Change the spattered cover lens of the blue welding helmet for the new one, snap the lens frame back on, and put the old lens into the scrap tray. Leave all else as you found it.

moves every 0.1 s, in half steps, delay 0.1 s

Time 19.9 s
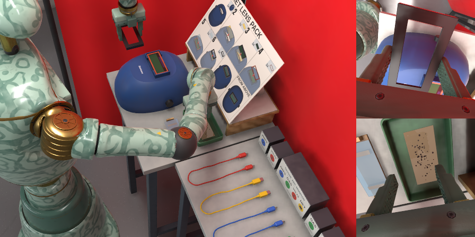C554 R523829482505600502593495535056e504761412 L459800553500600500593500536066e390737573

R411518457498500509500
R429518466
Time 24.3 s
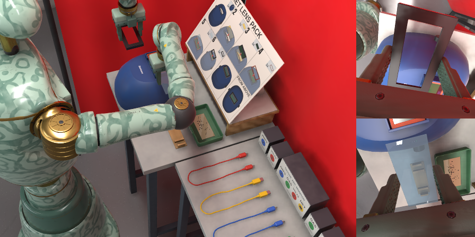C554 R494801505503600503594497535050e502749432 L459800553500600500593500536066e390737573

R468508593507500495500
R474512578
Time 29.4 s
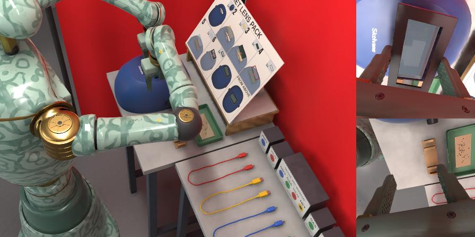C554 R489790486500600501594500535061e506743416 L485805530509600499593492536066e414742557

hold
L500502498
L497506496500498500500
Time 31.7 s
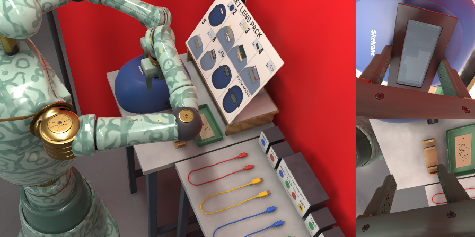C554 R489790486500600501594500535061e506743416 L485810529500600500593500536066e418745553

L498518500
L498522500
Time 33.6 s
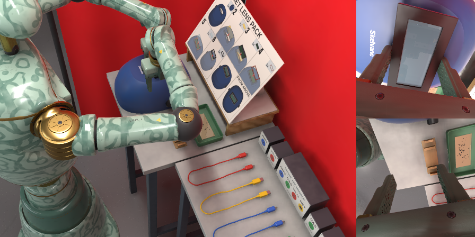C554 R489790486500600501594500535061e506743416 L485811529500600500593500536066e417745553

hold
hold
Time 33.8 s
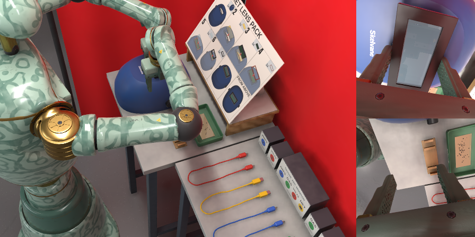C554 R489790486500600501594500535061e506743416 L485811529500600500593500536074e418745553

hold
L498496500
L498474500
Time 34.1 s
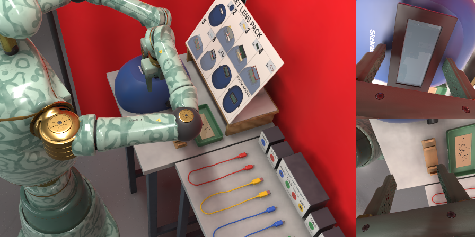C554 R489790486500600501594500535061e506743416 L485811529500600500593500536085e418745553

L496446499
L482422499e486444515
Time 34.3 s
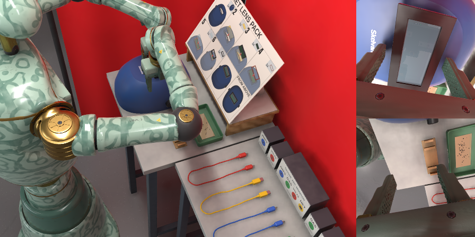C554 R489790486500600501594500535061e506743416 L485809529500600500593500536085e417744553

L462408503
L442408507
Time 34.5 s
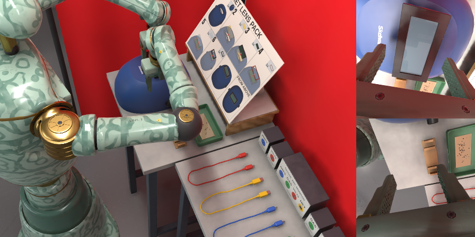C554 R489790486500600501594500535061e506743416 L484801529500600500593500536085e416738554

L432416506
L440436505
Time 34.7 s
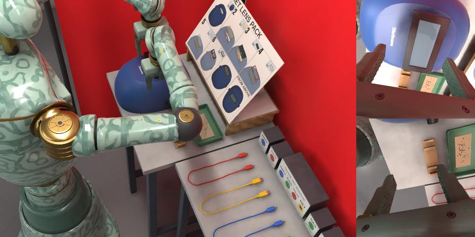C554 R489790486500600501594500535061e506743416 L478791530501600500593499536085e411731558

L454454502
L476476500
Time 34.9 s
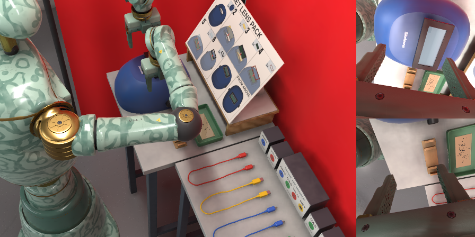C554 R489790486500600501593500535061e506743416 L471784531501600500593499536085e406726562

L490492500
hold
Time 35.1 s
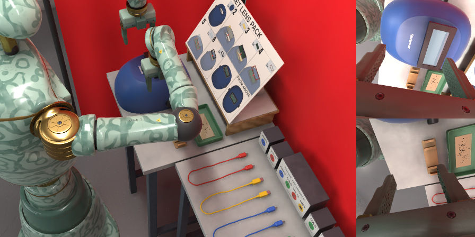C554 R489790486500600501594500535061e506743416 L468781531501600500593499536085e404724563

L500500500500500500500
hold
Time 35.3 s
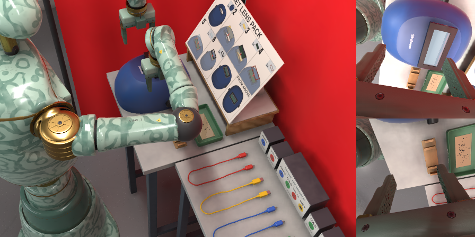C554 R489790486500600501594500535061e506743416 L468781531500600500593500536085e404724563

hold
hold
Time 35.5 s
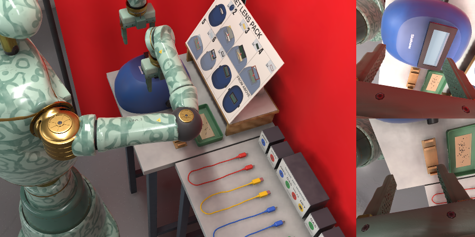C554 R489790486500600501594500535061e506743416 L468781531500600500593500536085e404724563

hold
hold
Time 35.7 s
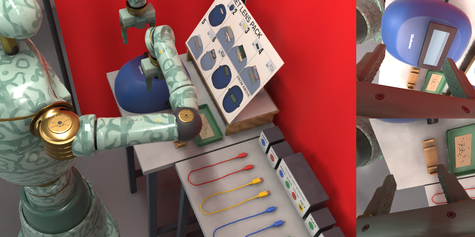C554 R489790486500600501594500535061e506743416 L468781531500600500593500536085e404724563

hold
hold
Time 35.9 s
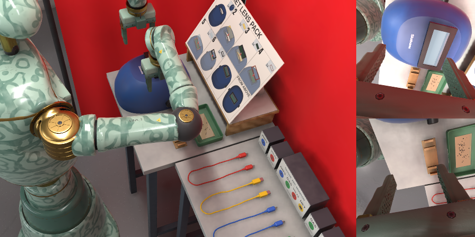C554 R489790486500600501594500535061e506743416 L468781531500600500593500536085e404724563

hold
hold
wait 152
done
